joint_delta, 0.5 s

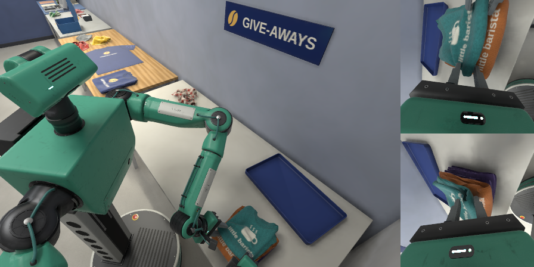R joints 63 50 -82 102 -93 41 -98, 614 -145 128, 27 62 -74, -53 -55 -65, 32. L joints 89 -4 -118 102 52 -94 65, 522 -52 128, 62 29 -73, -52 -54 -66, 32. Torso joints 708. Base. Camera 488 -381 950, -10 72 -69, 99 14 0

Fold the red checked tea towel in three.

R501503501506499501504500 L503502504503503498498500 B500500500
